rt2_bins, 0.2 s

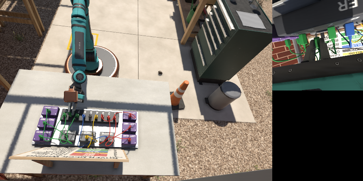R 795 139 922, 91 2 -41, -2 100 0, 13. Camera 1151 457 1889, -53 4 -85, -15 98 14

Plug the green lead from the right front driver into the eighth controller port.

0 128 128 125 128 128 128 255
